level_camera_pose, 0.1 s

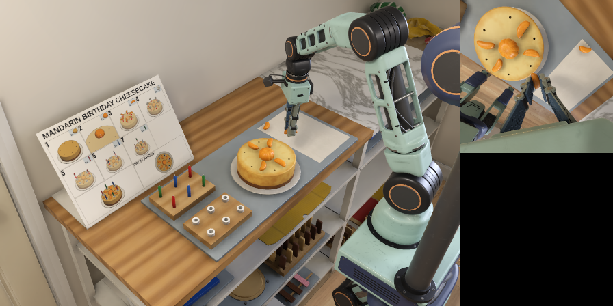R 200 879 1160, 0 100 1, -19 -1 98, 17. Base. Camera 1016, 1 65 76, 100 -1 0
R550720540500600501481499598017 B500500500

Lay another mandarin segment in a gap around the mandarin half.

R547722531500600500472500596011
